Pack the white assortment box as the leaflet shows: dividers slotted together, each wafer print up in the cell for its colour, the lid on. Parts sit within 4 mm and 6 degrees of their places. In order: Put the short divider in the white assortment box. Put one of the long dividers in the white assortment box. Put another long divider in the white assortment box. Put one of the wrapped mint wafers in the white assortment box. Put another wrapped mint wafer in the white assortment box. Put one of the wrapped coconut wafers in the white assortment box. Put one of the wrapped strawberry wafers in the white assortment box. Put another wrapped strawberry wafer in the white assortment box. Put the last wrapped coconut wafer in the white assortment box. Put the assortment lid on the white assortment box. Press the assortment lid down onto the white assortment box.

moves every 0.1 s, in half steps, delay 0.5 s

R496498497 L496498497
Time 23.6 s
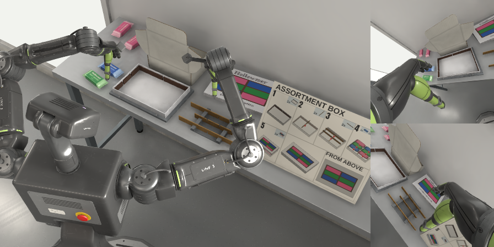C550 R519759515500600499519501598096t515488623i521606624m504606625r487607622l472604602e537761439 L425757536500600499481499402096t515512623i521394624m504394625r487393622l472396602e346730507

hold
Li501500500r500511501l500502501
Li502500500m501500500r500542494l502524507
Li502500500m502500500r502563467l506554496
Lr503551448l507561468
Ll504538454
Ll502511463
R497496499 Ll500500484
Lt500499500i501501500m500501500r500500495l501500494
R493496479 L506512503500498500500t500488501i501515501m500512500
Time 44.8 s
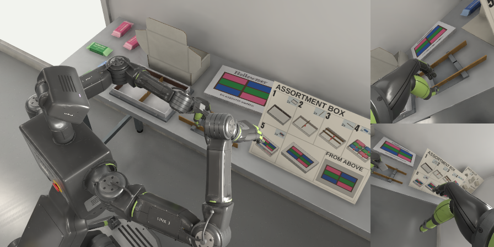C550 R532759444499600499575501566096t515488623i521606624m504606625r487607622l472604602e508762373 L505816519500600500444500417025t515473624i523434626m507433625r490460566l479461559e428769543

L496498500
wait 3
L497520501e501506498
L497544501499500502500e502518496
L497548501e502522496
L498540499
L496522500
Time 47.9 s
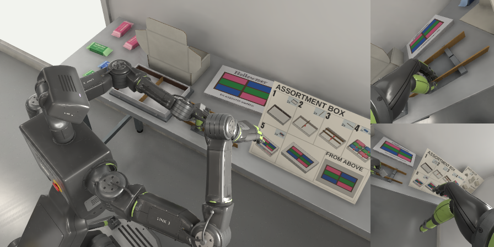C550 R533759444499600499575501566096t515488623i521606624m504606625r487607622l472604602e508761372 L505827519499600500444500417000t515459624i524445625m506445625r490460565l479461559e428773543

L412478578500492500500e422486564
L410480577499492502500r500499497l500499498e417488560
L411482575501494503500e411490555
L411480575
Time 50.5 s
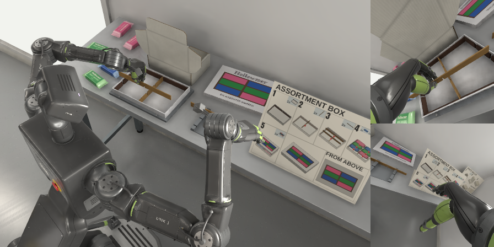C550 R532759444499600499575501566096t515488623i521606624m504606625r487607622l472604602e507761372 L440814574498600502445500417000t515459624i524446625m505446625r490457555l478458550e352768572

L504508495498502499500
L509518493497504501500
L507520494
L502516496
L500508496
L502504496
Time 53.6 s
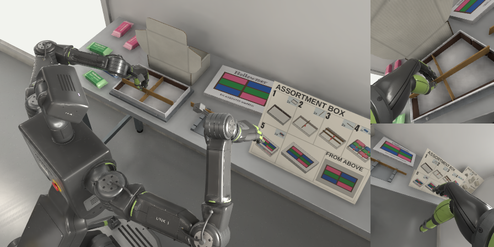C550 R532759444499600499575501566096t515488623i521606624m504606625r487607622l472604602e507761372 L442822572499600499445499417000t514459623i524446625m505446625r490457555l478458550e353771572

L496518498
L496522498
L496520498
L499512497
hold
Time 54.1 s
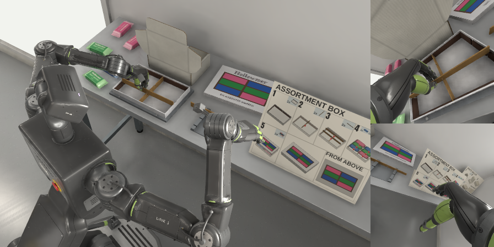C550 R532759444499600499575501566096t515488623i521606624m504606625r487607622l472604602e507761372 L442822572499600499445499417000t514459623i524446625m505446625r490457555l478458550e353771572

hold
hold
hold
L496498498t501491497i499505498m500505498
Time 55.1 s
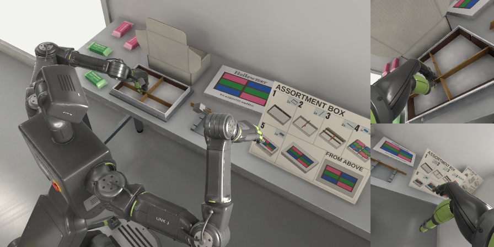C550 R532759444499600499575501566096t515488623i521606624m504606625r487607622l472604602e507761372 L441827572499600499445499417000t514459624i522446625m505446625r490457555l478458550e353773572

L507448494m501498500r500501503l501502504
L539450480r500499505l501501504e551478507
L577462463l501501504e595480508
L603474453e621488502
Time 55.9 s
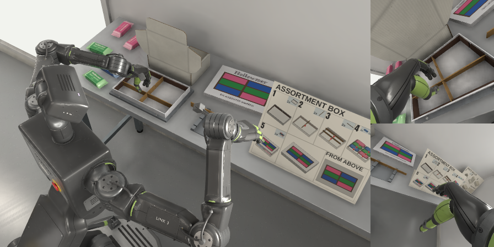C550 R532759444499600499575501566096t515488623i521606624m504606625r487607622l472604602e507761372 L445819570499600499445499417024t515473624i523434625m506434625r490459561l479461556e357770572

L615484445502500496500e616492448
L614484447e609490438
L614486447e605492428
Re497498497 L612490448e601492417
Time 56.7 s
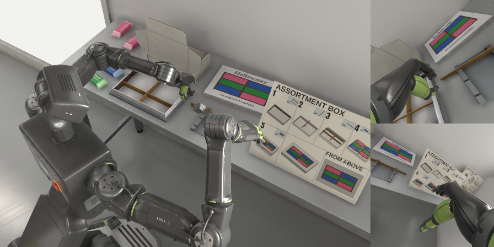C550 R533759444499600500575501566096t515488623i521606624m504606625r487607622l472604602e507761372 L494812548499600499445499417024t515473624i523434625m506434625r490460566l479461560e410766560

hold
hold
hold
hold
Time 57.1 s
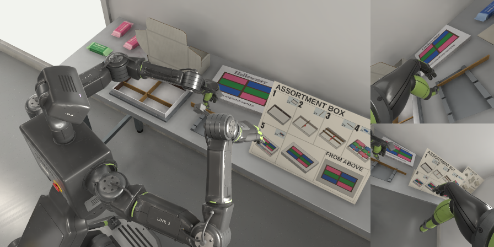C550 R533759443499600500575501566096t515488623i521606624m504606625r487607622l472604602e507761372 L516812538499600499445499417024t515473624i523434625m506434625r490460566l479461560e428766543

L497520501503502499500
L497542501
L497548501
L497538501
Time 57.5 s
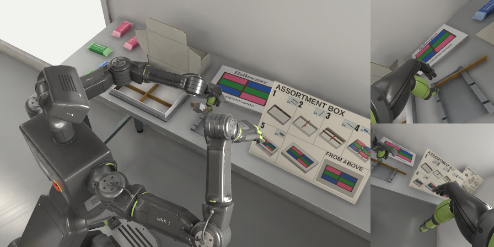C550 R532759444499600499575501566096t515488623i521606624m504606625r487607622l472604602e507761372 L517816537500600499445499417024t515473624i523434625m506434625r490460566l479461560e430768541

L497522501
hold
hold
hold
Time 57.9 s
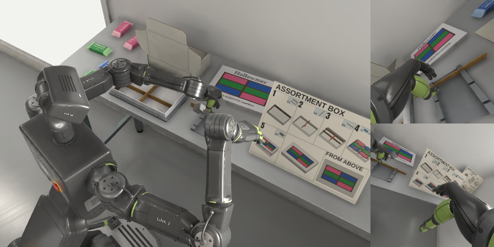C550 R532759444499600500575501566096t515488623i521606624m504606625r487607622l472604602e507761372 L517821537500600501444501417024t515473624i523434625m506434625r490460566l479461560e429771541

hold
hold
hold
L496496500
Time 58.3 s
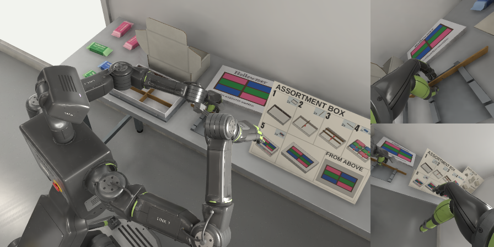C550 R533759444499600499575501566096t515488623i521606624m504606625r487607622l472604602e507761372 L518827538500600501444501417024t515473624i523434625m506434625r490460566l479461560e429774541

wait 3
Lt500496501i500505500m500505500
hold
Lt500496500i500505500m500505500
Lt500494500i500506500m500505500
Li500505500m500505500
Lt500495500i500506500m500506500
Lt500495500i500506500m500506500
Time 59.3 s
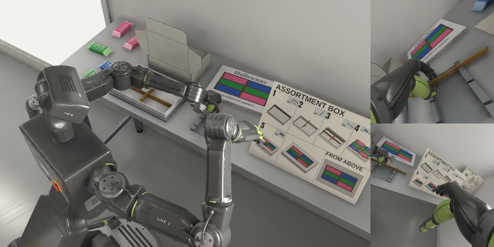C550 R532759444499600499575501566096t515488623i521606624m504606625r487607622l472604602e507761372 L517826538500600501444501417023t515472624i523435626m506435625r490460566l479461560e429774541

Lt500495500m500503500
Lt500495500i500500499m500500499
Li500503499m500503499
Lt501492497i499507498m499507498r500500499l500500499
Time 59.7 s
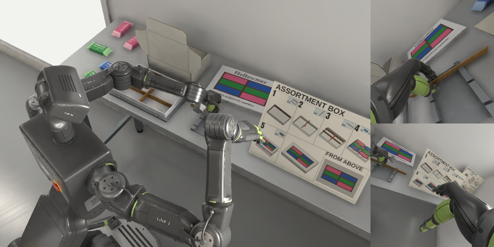C550 R532759444499600499575501566096t515488623i521606624m504606625r487607622l472604602e507761372 L517826538500600501444501417009t515466625i523442626m506442626r490460566l479461560e429774541

Lt502485493i497512496m499511495r500500497l501500497
Lt502480491i496515494m499513493
Li497513494r500500497l501499497
L494484498r500500497l501499497
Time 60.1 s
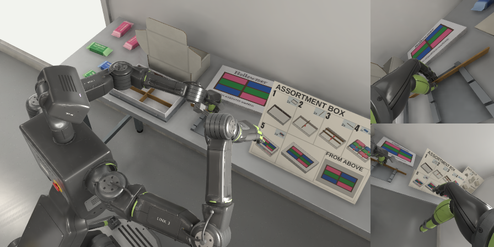C550 R533759444499600499575501566096t515488623i521606624m504606625r487607622l472604602e507761372 L517826538500600501444501417001t515461625i524445626m507445626r490460566l479461560e429774541

L494462498i497512495
L482448505m497510495r500500497l500500498
L459448524499496502500e472468534
L433458545499494502500r500499497l500500498
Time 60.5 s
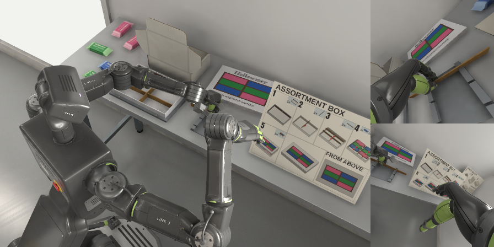C550 R533759444499600499575501566096t515488623i521606624m504606625r487607622l472604602e507761372 L518826538500600501444501417000t515460624i523447626m507447626r490460563l479461557e429774541

L415470557499494502500
L407478564499494502500
L404480565t503480491m498511494r499499498l500499499e418492563
Re500504500 L402482565e414486559
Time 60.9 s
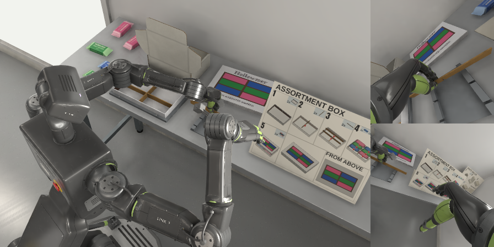C550 R533759443499600500575501566096t515488623i521606624m504606625r487607622l472604602e507761372 L516820538500600501444501417000t515460624i524448626m508447625r490460560l479460554e428771543

L402484565
L404488565501500503500r500498499l500499499
L406484566501502503500
L404486565499504502500
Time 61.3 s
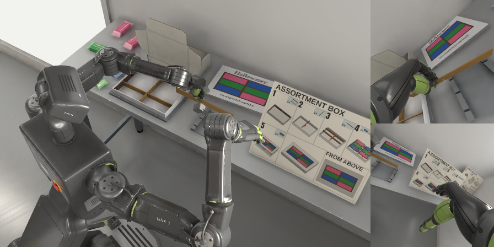C550 R532759444499600499575501566096t515488623i521606624m504606625r487607622l472604602e507761372 L500813549500600501448500415000t515460624i524448626m507447626r490459558l479460552e415767556

L404486565499504502500e395494522
L405488564500504500500e396496514
L408492563500504500500e397498506
L423508552
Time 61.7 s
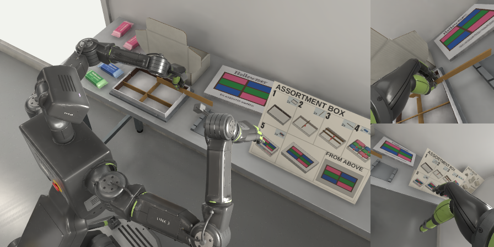C550 R532759444499600499575501566096t515488623i521606624m504606625r487607622l472604602e507761372 L480810563499600501448500414000t514460624i524448626m505447625r490458556l478459551e394765568

L454532530
L479534513501500503500
L494520504
hold
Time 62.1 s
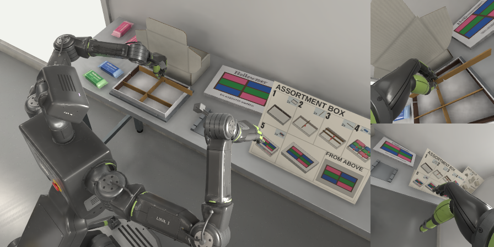C550 R532759444499600500575501566096t515488623i521606624m504606625r487607622l472604602e507761372 L460808577499600501446500416000t514460624i524448626m505447625r490457556l478458551e372765573

hold
hold
hold
hold
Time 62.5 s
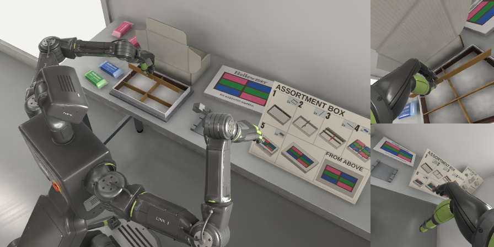C550 R532759444499600499575501566096t515488623i521606624m504606625r487607622l472604602e508762373 L449813585498600501445500417000t514460624i524448626m505447625r490457556l478458551e359767573

hold
hold
hold
L498500499
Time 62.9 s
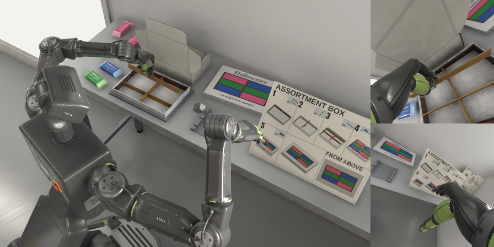C550 R532759444499600499575501566096t515488623i521606624m504606625r487607622l472604602e508762372 L449813585497600502445500417000t514460624i524448626m505447625r490457556l478458551e359767573

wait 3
L502508501497498497500
L504518502497496497500
L504518502496496498500
L500512500
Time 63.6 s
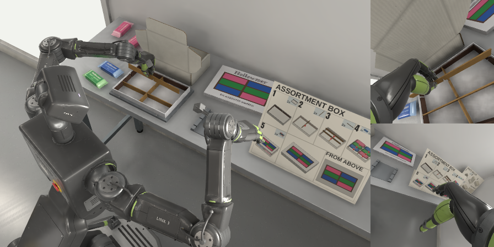C550 R532759444499600499575501566096t515488623i521606624m504606625r487607622l472604602e508762372 L449813585497600502445500417000t514460624i524448626m505447625r490457556l478458551e360768573

L501508498500500500500t503481492i497512495
L501506498
L501504498501500498500
L498504499499500497500
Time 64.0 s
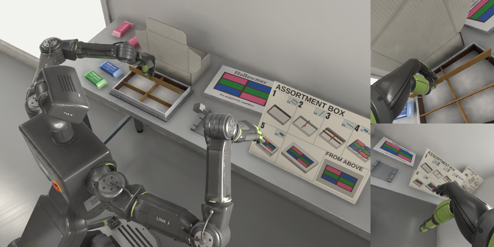C550 R532759444499600499575501566096t515488623i521606624m504606625r487607622l472604602e508762372 L450816585499600500446499416000t514460624i524448626m505447625r490457556l478458551e360769573

L496504498497500497500
L496502500497500497500
hold
hold
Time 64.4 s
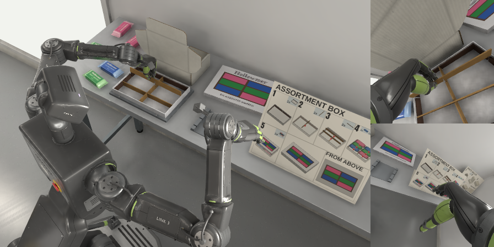C550 R532759444499600499575501566096t515488623i521606624m504606625r487607622l472604602e508762372 L450818585499600499447499415000t514460624i524448626m505447625r490457556l478458551e361770573

hold
hold
hold
hold
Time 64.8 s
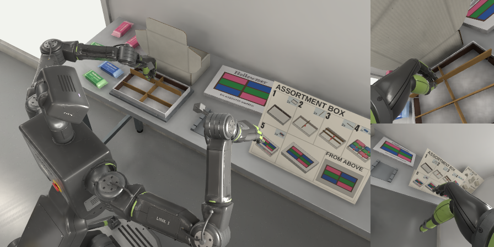C550 R532759444499600499575501566096t515488623i521606624m504606625r487607622l472604602e508762372 L450819585501600498447499415000t514460624i524448626m505447625r490457556l478458551e359770573

hold
L498496499499498497500
L497494501
L497494501
hold
L498498499
L498500499501500503500
L499502497503500503500
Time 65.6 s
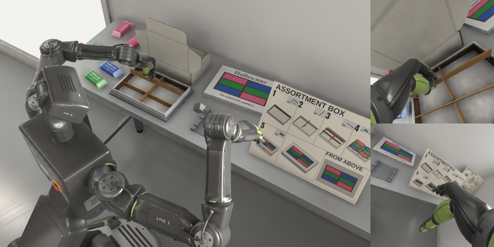C550 R532759444499600499575501566096t515488623i521606624m504606625r487607622l472604602e508762372 L450819585502600498447499415000t514460624i524448626m505447625r490457556l478458551e359770573

L502502496
hold
hold
hold
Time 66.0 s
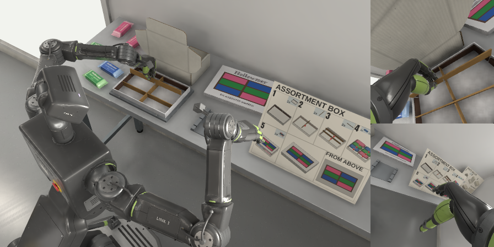C550 R532759444499600499575501566096t515488623i521606624m504606625r487607622l472604602e508762372 L450819585502600498447499415000t514460624i524448626m505447625r490457556l478458551e359770572

hold
hold
hold
hold
L499502497500498500500t502481492i497513494
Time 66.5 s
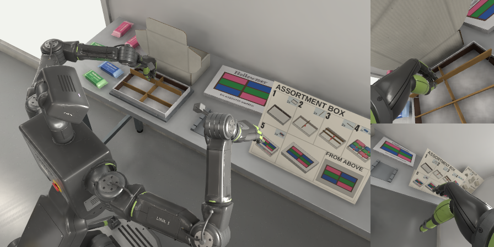C550 R532759444499600499575501566096t515488623i521606624m504606625r487607622l472604602e508762373 L450819585500600499447499415000t514460624i524448626m505447625r490457556l478458551e360770573

L499506497502498501500
L501508498
L501506498500504500500
L501506498
L499504497500500500500
L500502496
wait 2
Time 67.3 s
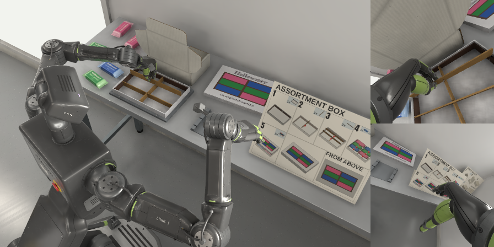C550 R532759444499600499575501566096t515488623i521606624m504606625r487607622l472604602e508762373 L450821585500600500448499414000t514460624i525449625m505447625r490457556l478458551e361771573

hold
hold
L498494499
L496490500501500503500
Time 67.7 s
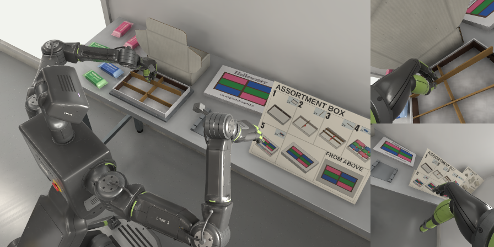C550 R532759444499600499575501566096t515488623i521606624m504606625r487607622l472604602e508762373 L450822585500600499448499415000t514460624i525449625m505447625r490457556l478458551e361771573

L498490499
L498490499503500503500
Lt504480492i495513494
L498498499
hold
Li499511495
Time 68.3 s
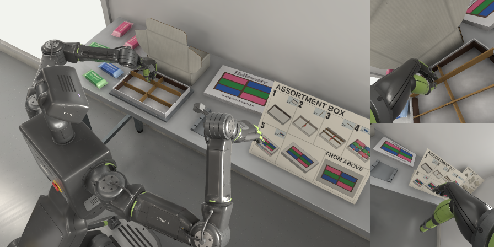C550 R532759444499600499575501566096t515488623i521606624m504606625r487607622l472604602e508762372 L450821585499600500448499415000t514460624i525449625m505447625r490457556l478458551e361771573

L497498501
hold
hold
hold
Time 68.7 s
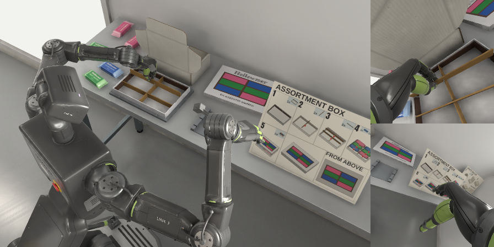C550 R532759444499600499575501566096t515488623i521606624m504606625r487607622l472604602e508762372 L450820585497600501448499415000t514460624i521448625m505447625r490457556l478458551e361771573

hold
L500500500498502499500
L503502499499502497500
L501502498499500497500
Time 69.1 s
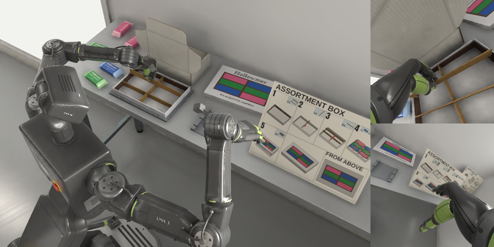C550 R532759444499600499575501566096t515488623i521606624m504606625r487607622l472604602e508762372 L450820585497600501448499415000t514460624i523448625m505447625r490457556l478458551e361771573

L497502497499498497500
L496502498
L498504499499500497500
hold
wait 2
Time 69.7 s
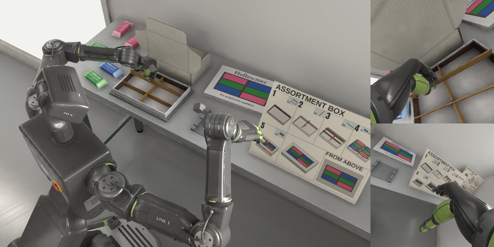C550 R532759444499600499575501566096t515488623i521606624m504606625r487607622l472604602e508762372 L451821585498600500447499415000t514460624i523448625m505447625r490457556l478458551e361771573

hold
hold
L498506499
L498516499
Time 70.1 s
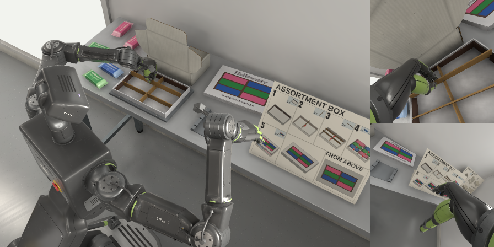C550 R532759444499600499575501566096t515488623i521606624m504606625r487607622l472604602e508762372 L451822585500600499448499415000t514460624i523448625m505447625r490457556l478458551e361772573

L497522497
L497520497
L499512497t503480492i498512495
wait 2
Li496513494
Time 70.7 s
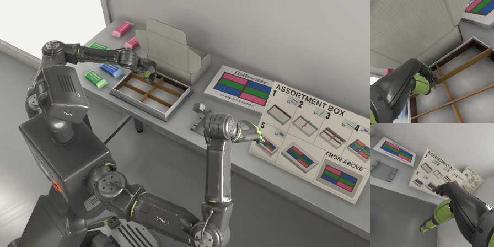C550 R532759444499600499575501566096t515488623i521606624m504606625r487607622l472604602e508762372 L450824585500600499448499415000t514460624i523448625m505447625r490457556l478458551e360772573

hold
hold
Lt501490496i498507497m500505497
L498498499t501500500i501500500m500501500
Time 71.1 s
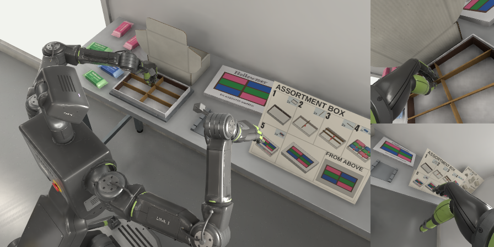C550 R532759444499600499575501566096t515488623i521606624m504606625r487607622l472604602e508762373 L450826585500600499448499415000t514460624i524448625m505447625r490457556l478458551e360773572

Lt500502500i501498500m500498500
Lt500504500i501496500m500496500
Lt501510500i501486501m500488500r500501502l500501501
L496492498t501523500i501478500m500479500r500504503l501503503
L496468498t501523500i500476500m501476500r500501505l501502505e497480501
L488446502i499484499r500501504
